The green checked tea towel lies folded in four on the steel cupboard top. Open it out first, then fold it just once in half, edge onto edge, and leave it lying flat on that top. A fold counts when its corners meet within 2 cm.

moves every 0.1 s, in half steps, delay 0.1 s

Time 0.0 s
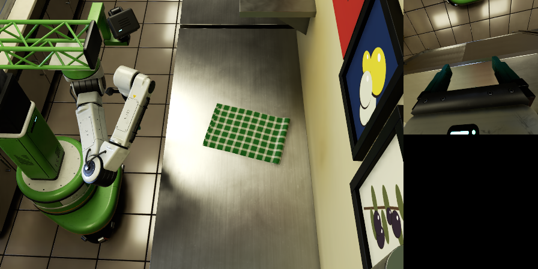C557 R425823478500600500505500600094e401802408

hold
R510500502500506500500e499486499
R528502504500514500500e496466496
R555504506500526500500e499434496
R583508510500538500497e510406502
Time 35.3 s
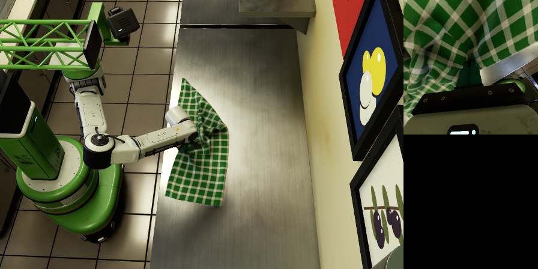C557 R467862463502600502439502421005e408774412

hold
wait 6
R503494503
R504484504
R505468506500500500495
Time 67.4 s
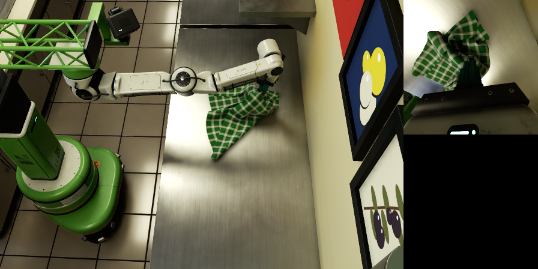C557 R552831514499600501579501438004e473785494

R511452476499514499500
R503470492e493458528
R500484497e496484496
R503488489499504499500e499500479
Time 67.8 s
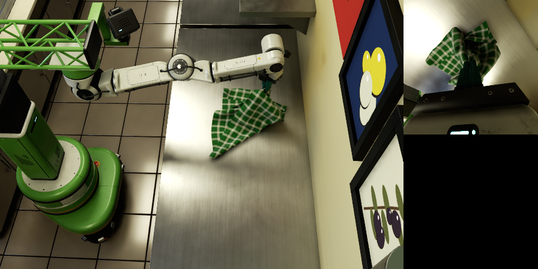C557 R553825511500600501575501434004e472777499

R502486487499506499500e499500484
R500490492e500502492
R499492496499502501500e499500496
R499492499
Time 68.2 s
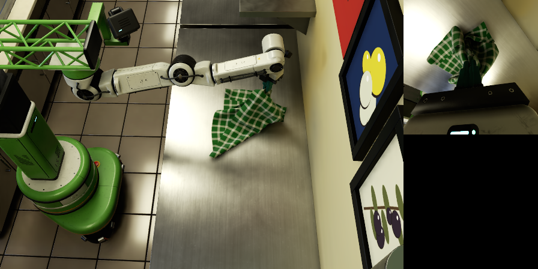C557 R553823509500600500573500431004e472777496

hold
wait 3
R499498499
hold
hold
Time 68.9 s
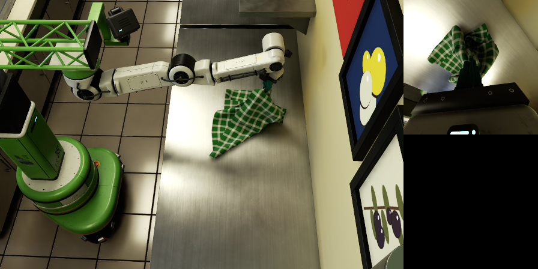C557 R553822509500600500573500431004e472776496

R500500500
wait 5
R498490489500504497500e504526480
R486492491501502499500e506550462
R475502496500498503500e503556459
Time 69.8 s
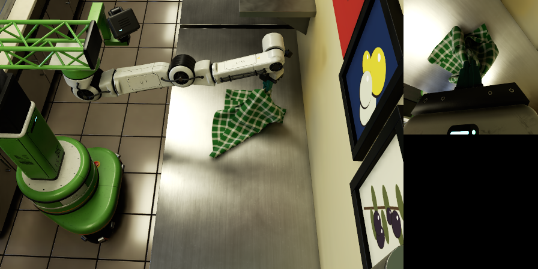C557 R553821508501600500572499430004e472781492

R473502500e498546463
R465490489e493538446
R450480481
R437476477
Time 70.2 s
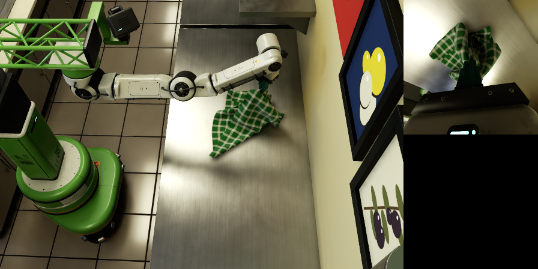C557 R547820507501600499573499431004e471790481

R436458478501500501500
R437432477e473442424
R450432481e475436447
R468448486e480450470
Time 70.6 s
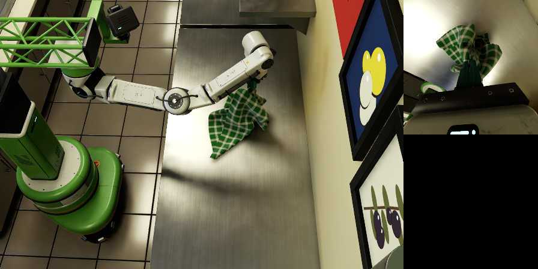C557 R534810502501600499573499431004e466783465

R485496492e485476475
R494548497e488500473
R499522499e488474484
R499452501e488432505
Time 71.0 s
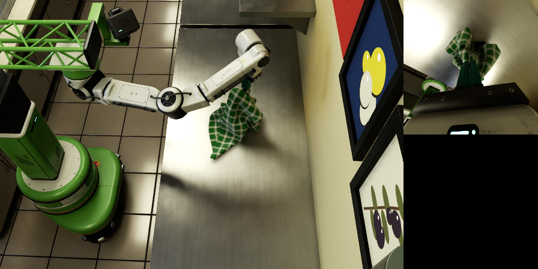C557 R531813501500600500573500431004e464778460

R500468500e489444502
R500540500e493496487
R500532497
R500464500
